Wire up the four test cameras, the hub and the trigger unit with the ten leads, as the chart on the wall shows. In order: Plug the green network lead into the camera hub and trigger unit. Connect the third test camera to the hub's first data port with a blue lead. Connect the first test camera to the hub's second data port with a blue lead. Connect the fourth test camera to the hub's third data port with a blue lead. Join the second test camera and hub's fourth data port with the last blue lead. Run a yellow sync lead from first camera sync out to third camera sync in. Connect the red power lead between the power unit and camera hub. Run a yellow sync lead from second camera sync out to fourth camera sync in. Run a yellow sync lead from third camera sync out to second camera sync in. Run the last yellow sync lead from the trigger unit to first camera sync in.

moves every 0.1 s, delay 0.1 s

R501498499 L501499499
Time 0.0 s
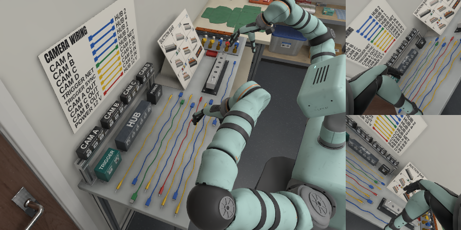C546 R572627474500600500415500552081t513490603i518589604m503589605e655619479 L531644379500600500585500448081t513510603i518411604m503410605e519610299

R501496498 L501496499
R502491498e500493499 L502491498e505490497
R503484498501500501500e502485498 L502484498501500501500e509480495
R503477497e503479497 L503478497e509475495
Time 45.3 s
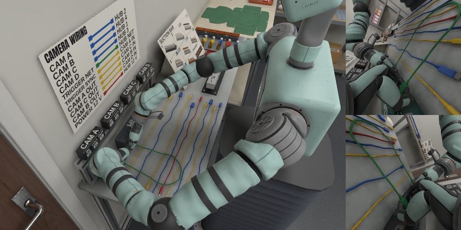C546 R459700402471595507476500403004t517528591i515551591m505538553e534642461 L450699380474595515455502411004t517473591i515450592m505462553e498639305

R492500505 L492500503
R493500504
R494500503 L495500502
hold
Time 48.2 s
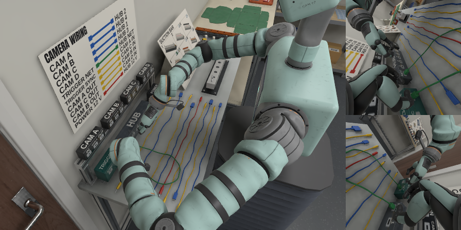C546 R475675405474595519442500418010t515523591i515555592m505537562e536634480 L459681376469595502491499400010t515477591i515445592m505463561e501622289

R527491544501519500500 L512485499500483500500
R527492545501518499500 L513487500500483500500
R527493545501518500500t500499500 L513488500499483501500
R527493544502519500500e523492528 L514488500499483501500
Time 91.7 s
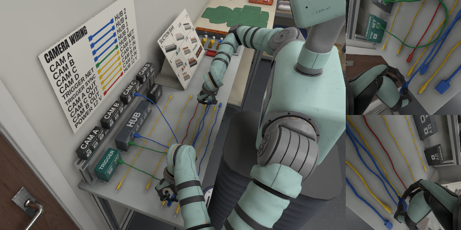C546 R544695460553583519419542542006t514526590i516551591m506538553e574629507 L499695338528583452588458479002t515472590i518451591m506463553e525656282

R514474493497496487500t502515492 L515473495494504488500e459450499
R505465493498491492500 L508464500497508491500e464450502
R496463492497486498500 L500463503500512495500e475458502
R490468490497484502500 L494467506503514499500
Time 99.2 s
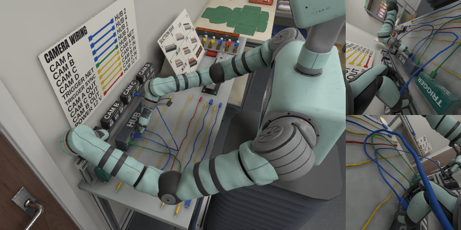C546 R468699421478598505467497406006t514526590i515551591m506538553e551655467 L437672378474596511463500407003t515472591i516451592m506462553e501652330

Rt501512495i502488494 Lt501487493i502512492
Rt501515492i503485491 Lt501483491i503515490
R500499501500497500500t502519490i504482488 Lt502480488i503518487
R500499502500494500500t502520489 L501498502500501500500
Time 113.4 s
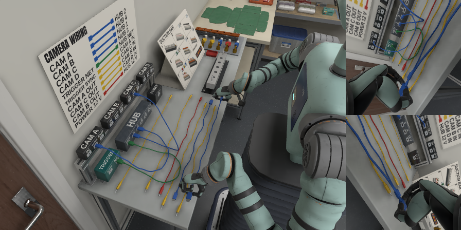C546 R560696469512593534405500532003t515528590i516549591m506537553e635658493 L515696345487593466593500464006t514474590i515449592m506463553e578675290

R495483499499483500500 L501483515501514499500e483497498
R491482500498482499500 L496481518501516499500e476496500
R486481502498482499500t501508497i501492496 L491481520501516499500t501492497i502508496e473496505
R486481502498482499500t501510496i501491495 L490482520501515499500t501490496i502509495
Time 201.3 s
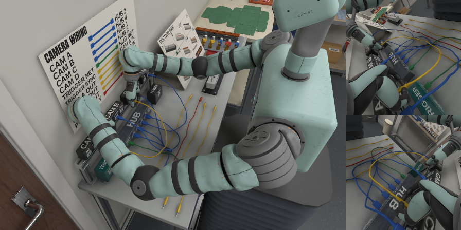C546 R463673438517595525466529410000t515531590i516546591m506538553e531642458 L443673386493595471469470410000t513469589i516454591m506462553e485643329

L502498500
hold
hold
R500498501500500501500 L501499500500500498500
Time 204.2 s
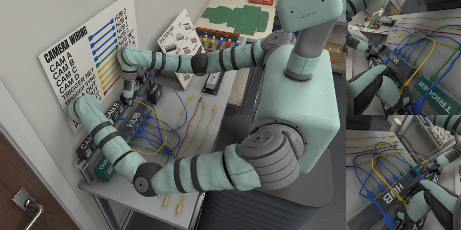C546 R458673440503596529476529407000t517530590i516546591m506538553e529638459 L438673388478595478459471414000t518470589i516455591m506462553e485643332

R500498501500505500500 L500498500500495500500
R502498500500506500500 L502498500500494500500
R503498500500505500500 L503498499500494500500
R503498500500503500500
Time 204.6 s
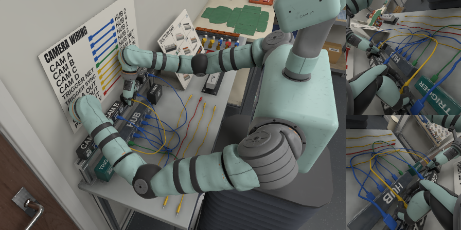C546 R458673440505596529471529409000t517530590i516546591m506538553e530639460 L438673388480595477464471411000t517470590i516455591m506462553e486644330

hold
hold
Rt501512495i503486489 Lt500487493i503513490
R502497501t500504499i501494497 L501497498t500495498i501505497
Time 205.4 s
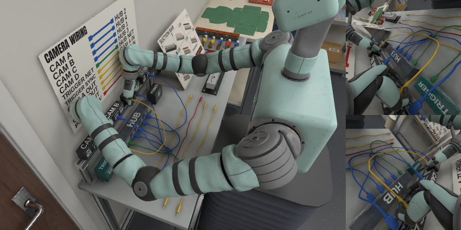C546 R458673440505596529468529410001t516529590i516548592m506538553e530640461 L439673388480595477467471410002t516471590i515452592m506462553e486644329

R517488495499501497500t500498500i500501499 L518487494498498496500t501504500i500498499
R522481495499502496500t500499500 L522480491497497493500t500503500i500497500
R528481501498507497500i500504500m500499504 L524482487499492493500t499500500i499496500m500501503
R532486508498513498500t499499501i499503501m500500505 L526488482500486494500m500500505
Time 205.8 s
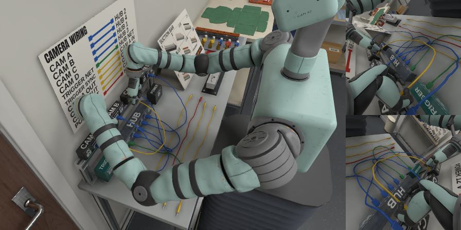C546 R465668438509596528467529410003t516528589i516549591m506538553e533642464 L445668385486596474468471410006t517474590i515451591m506462553e486644325

R533494513498516500500m500500505 L524496481502483497500m500500505
R532501517498517501500t499499501m500500505 L521502481503482499500t499500500m500500505e514515472
R531504519498517502500m500499504e532517520 L520504481503482500500t499500501m500501504e517517473
R530504520498517503500m500500502e534517518 L520505480503483501500m500501503e518516473
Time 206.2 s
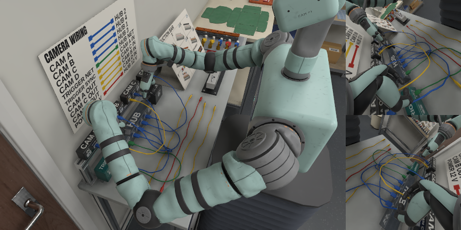C546 R477665442513596523451527417005t515527590i515552592m506537558e545647476 L455666378495597474486474405006t516473590i515448591m506463558e489648312

R530504519499517503500m500500502e535515517 L520505480503483502500e519515474
R530504519499517502500e535512515 L520505481503482502500m500500501
R529504519499518502500e536511513 L519505481503482501500
R529504519499518503500 L519505481503483501500
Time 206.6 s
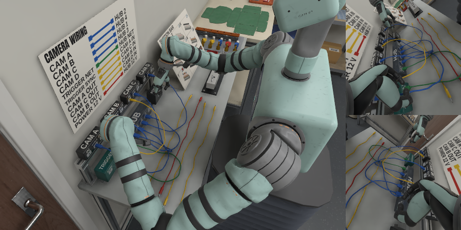C546 R492668451514598517427522435005t515526591i515552592m506537562e561654483 L464669368499598479516479404005t515473591i515448591m506464562e498655299

R530505519499517503500 L520505481503483501500
R530504519499517503500 L520505481503482501500
R529504519499517503500e539509503 L519505480503482502500e528511481
R529504518499517503500e539509499 L519506481503483502500t500501500e531512484
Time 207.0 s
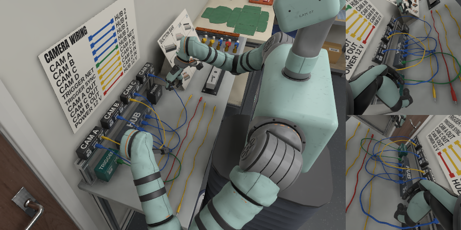C546 R505670460512599512411516457005t515526591i515552592m506537562e579658488 L473672360502599485542485411005t515473591i515448591m506464562e509659288

R530504518499517503500e540507498 L518508482503483501500e531511486
R530505519499517502500e540506496 L516509483503482501500i500499501e532511489
R529505519499517502500e539506493 L509511487503482502500e530513496
R528506518499517503500t500499500i500501500e539506489 L502514492502483502500t500501500i500498500e527514502
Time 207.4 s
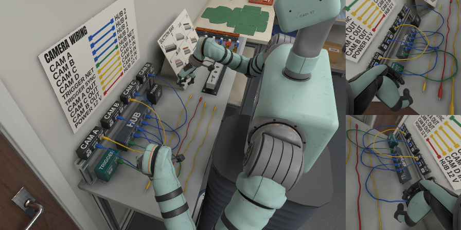C546 R518673468510599506402511481005t515526591i515552592m506537562e597662487 L480675352503600491566491425006t515474591i515448591m506464562e524665282

R526510516499517503500e537508483 L501518493502483502500
R523513514500517503500i500502500e534511477 L504520493503482502500t500502500
R520517512500517503500t500499500i500501500e530513472 L510522492503482502500i500499500
R518521510499517503500t500498500i500502500e527514468 L515523491503483503500
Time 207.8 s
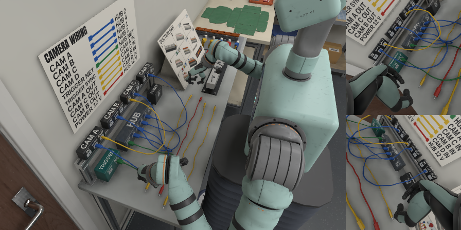C546 R529677475506600503400506507007t515526591i515553592m506537562e614666479 L481684349502600496584496445008t515475591i515446592m506464562e537671283

R515526508499517503500 L515519491502486502500t500501500
R512527506500516503500t500498500 L512513493501491501500
R508522504500512502500 L507507497501495501500
R505514502500508501500
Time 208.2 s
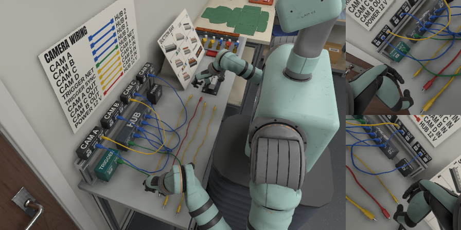C546 R536688479501600500405501532009t515524590i515555592m506537562e624671464 L487692345500600500593500464010t515476591i515445592m506464562e553674284

R502507501
R500502500501501500500 L499499500
hold
hold
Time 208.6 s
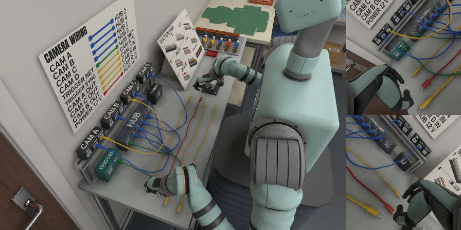C546 R537693480500600500408500539010t514523590i515555592m506537562e627672460 L487693345500600500594500465010t515476591i515445592m506464562e555674284

hold
hold
R499499500 L499499500
R498499500
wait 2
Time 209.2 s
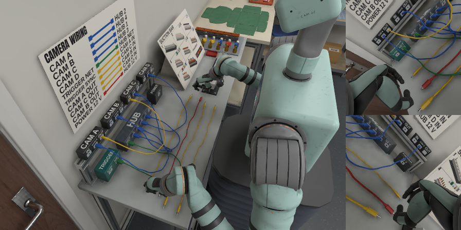C546 R536693480500600500408500539010t514523590i515555592m506537562e626673460 L487693345500600500594500465010t515476591i515445592m506464562e554674284

hold
R500501500 L500504500
R500505500 L500511500
R500510499499501500500 L500520500
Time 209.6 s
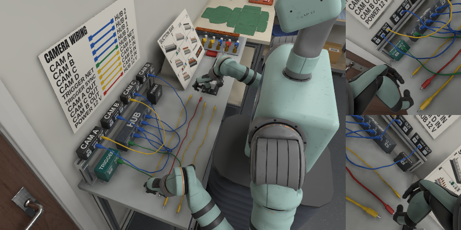C546 R536693480500600500408500539010t514523590i515555592m506537562e626673459 L487695345500600500594500465010t515476591i515445592m506464562e555674284

R500515499 L500525501499500500500
R500517499 L502523504
R500518500 L503518508
R500517500 L505509513
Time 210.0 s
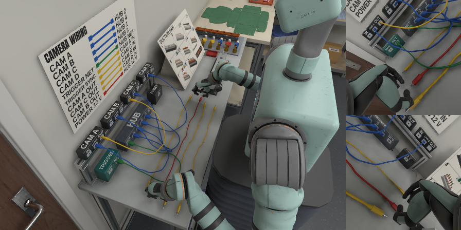C546 R536701480501600500408501540010t514523590i515555592m506537562e627673457 L488705347500600499594500465010t515477591i515445592m506464562e557674284

R500514500500501501500 L506502515
R500510500 L506500516
R500507500500500500500 L505501514
R500505500 L503503508
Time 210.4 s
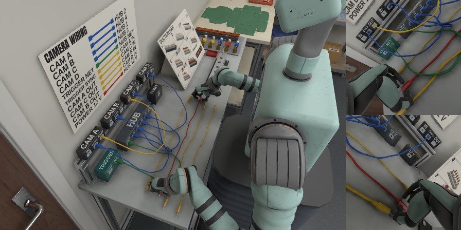C546 R536707480500600499409500541010t514523590i515555592m506537562e628674454 L490707353500600499594500465010t515477591i515445592m506464562e559676289

R500504500 L501505503
hold
Li499499501
Rt500503500i500498500 Lt500498500i500502501
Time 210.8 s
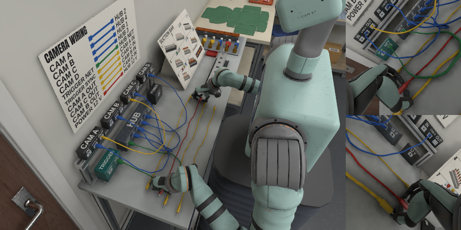C546 R536708480500600499409500541010t514523590i515555591m506537562e628674454 L490708355500600500594500465009t514476590i515445591m506464562e559677291

Rt500505500i500496500 Lt500495500i500504501
Ri500496501
Ri500496501 Li500504501
Ri500496501 Li500504501
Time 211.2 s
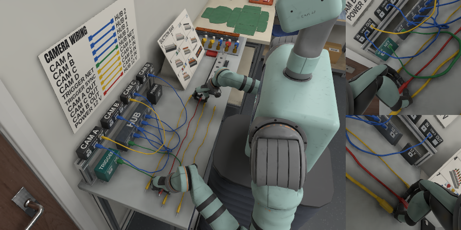C546 R536708480500600499409500541004t514528590i515551591m506537562e628674454 L490708355500600500594500465004t514473590i515449591m506464562e559677291

Rt500501500i500496501 Li500504501
Rt500500499i500498499 Lt501499499i501503499
R500499499t502509495i502492495m500500498 L500500499t502490495i502510495m500500498
R501497499t502516490i503486490m500500497 L500498499t503482490i504516490m500500497
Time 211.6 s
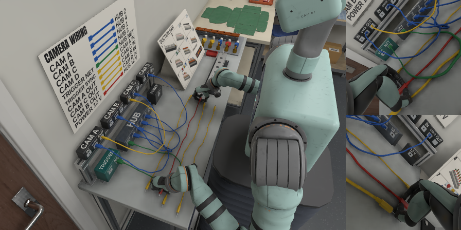C546 R536708480500600499409500541002t514528590i515549591m506537562e628674454 L490708355500600500594500465002t514472590i516452591m506464562e559677291

R500492499t502517490i503485490 L500493499t503481489i504517489
R500488500t503517490i503484490m500500497 L500488500m500500497
R500482500t503517491 L500482500
R500476499m500500497 L500477500m500500497e495502505
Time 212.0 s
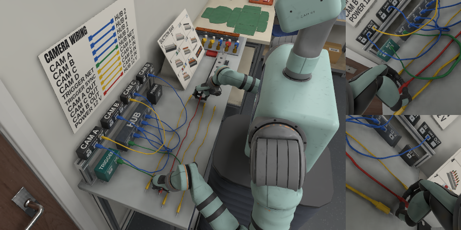C546 R536705480500600499409500541000t514530588i516548590m506537558e628673455 L490705355500600500594500465000t515470589i516453590m506463558e559677291

R500479499 L500479501e495502505
R500485500 L500485500
R500492500i504483489m500500498 L500492500m500500498
hold
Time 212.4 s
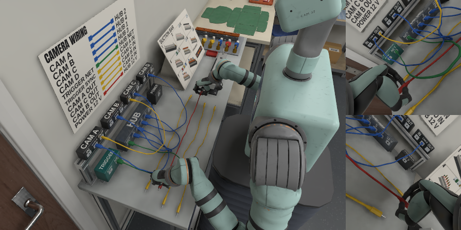C546 R536697479500600499409500541000t514530589i516548590m506537556e627673457 L490697355500600500594500465000t515470589i516453591m506463556e557678294

hold
R500498500m500501498 Li504517488m500499498
R501498499 L501499499500500499500
R504498498499499496500 L504498498499501496500
R509497496497498491500 L509497497497501492500
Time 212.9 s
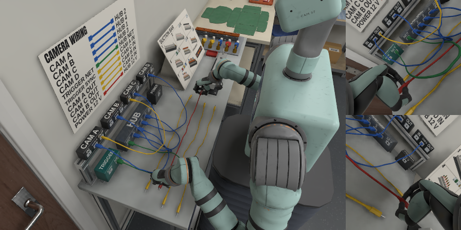C546 R536697479500600499409500541000t514530589i516547591m506538553e627673457 L491697355501600499594499465000t515470589i516453591m506463553e557678294

R513497495496497488500 L513497496495501488500
R516497494495496485500e492498513 L516497495494502485500
R517497493494496483500 L518497494493502484500e496506523
R517497492494496483500 L519496494493503483500e494505521
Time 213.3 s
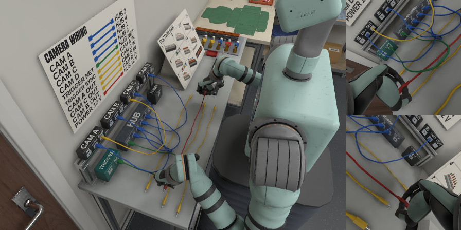C546 R542696477517598494409518536000t514530589i516547591m506538553e625672462 L497696353517598493591482464000t515470589i516453591m506462553e558680301

R517497492494496483500 L518496494493503483500e494505522
R517496492494496483500 L517497496493503484500e480500502
R518497493494496483500 L516497497493503484500e446485457
R517495493495496483500 L516496494493503484500e427469438
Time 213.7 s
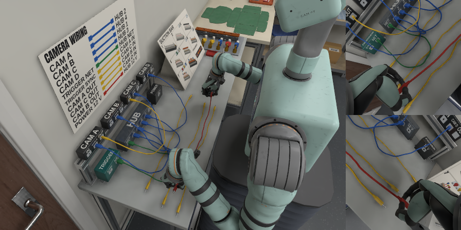C546 R550695474538592488413540529000t514530589i516547591m506538553e622668471 L505695351537591484584459463000t515470589i516453591m506462553e553682306

R514489492495494483500 L515491491493504484500e425458449
R511482493495492485500 L512482494494506485500e430455467
R504471496497489491500e483459542 L505471499496509490500e434453484
R497463498498487497500e480458538 L499463505498512495500e438452496
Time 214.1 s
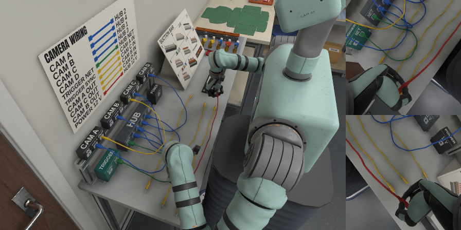C546 R557692471560579487424562519000t514530589i516547591m506538553e618657487 L512692348554579471570439463000t515470589i516453591m506462553e522666285

R492466496498486501500e480471525 L496465510500514498500e448458506
R488472493498485504500e481485514 L495471513502515500500e460466512
R486477492497484505500e481495507 L496477515503515501500e469475516
R485481491497484506500 L498481516503515501500e476481518
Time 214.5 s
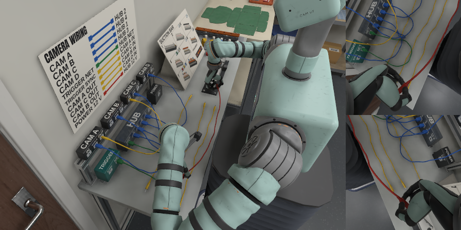C546 R554677469563577500423563499000t514530589i516547591m506538553e610644499 L511677352549576457558435451000t515470589i516453591m506462553e499648287

R484485491497485507500 L498485516503514501500e481486518
R484488492497485507500 L497488517503514501500
R485490492497485507500 L496490517503514502500
R486491492497485507500 L494490516503514502500
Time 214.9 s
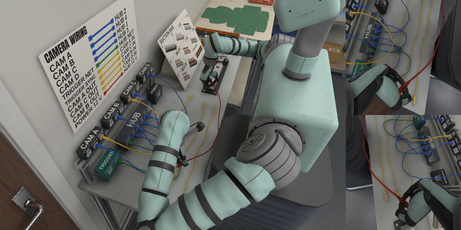C546 R546670466554583511420555477000t514530589i516547591m506538553e602646499 L509671359537579451546438436000t515470589i516453591m506462553e490641296

R486492493497485507500e488506497 L493492515503514502500e492496516
R484493494497485507500t503516491i504483487e487507496 L492494515503513502500
R482494495497485507500e486512492 L491494515503513502500
R481495497497485508500 L491495515503513502500e497501514
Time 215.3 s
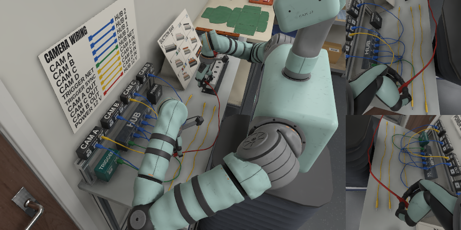C546 R539668463542589518422545456000t514530589i516547591m506538553e596649498 L505668367524582447533442425000t515470589i516453591m506462553e486640303

R481495497498485508500e486512491 L490496515503513503500e496499513
R481496497498485507500e486507494 L490496514503513503500e498502513
R481497497497484507500 L490496514503513502500
R481497497497484507500 L489497514503513502500e500505513
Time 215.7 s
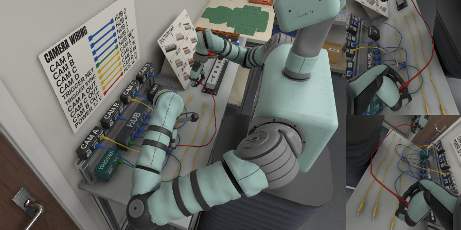C546 R529666463527594523431535437000t514530589i516547591m506538553e589653494 L500666374510584447519446418000t515470589i516453591m506462553e485640310

R480496497498485507500 L489497514503514502500e499502512
R480496498498485507500 L489497514503514503500
R481496498498485507500e485506490 L489496514502513503500
R481496497498484507500e485502494 L490497514502513502500
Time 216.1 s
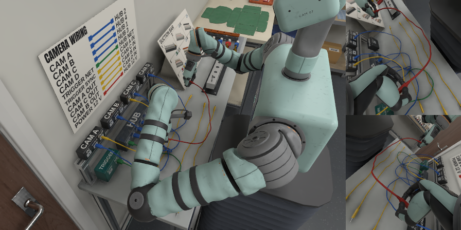C546 R519665462511597523445525421000t514530589i516547591m506538553e582658489 L494665381497586450502450413000t515470589i516453591m506462553e485642315

R481497497498484507500 L490497514503513502500e501504513
R481497498498485506500 L490497514502513502500e499500511
R484497498498487505500 L491497511502511502500e500500510
R488497499499490504500 L493497508502508501500e502503508
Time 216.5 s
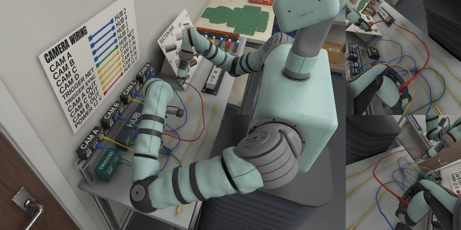C546 R510665461497598520464518409000t514530589i516547591m506538553e575659485 L489665388485588454486452413000t515470589i516453591m506462553e485643321

R494497499500495503500 L497498504501504501500
hold
hold
hold
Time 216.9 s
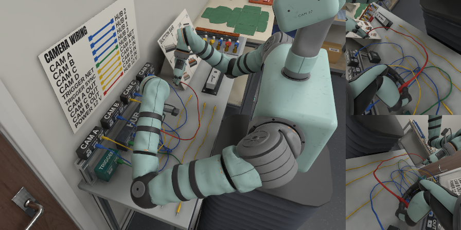C546 R506664461491598519472516405000t514530589i516547591m506538553e572660484 L486664390480588457480453414000t515470589i516453591m506462553e485644324

Rt504516492
R501499499
R502499498 L501498498
hold
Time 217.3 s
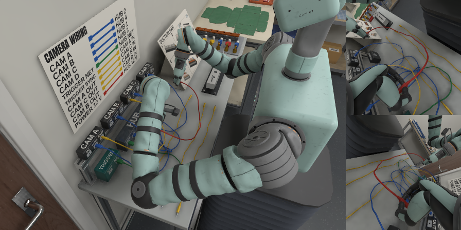C546 R506664461491598519472516405000t515530589i516547591m506538553e572660483 L486664390480588457480453414000t515470589i516453591m506462553e485644324

R501498499
hold
hold
hold
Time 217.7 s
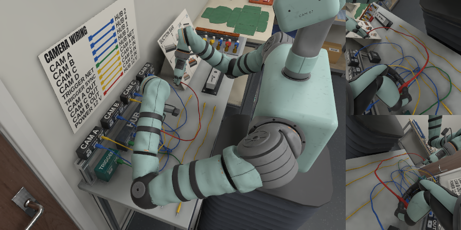C546 R507664461491598519471516405000t516530590i516547590m506538553e572660484 L486664390480588457480453414000t515470589i516453591m506462553e485644323

B500496498
B501484492
B501468485
B500457480
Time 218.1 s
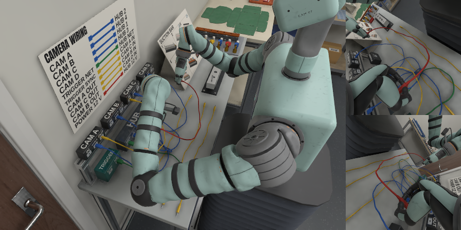C546 R509664465491598520470517406000t516530590i516547590m506538553e574660487 L487664394480588458479454414000t515470589i516453591m506462553e486644327

B500455478
B501460481
B501472487
B500488494
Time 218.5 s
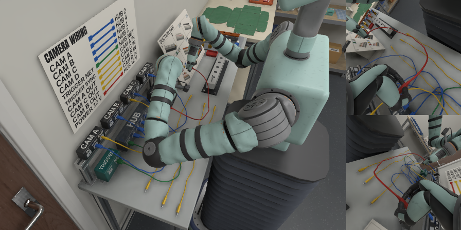C546 R523665491492598519464515408000t516530590i516547590m506538553e587660504 L497664421477587457474452416000t515470589i516453591m506462553e489643350

hold
hold
hold
hold
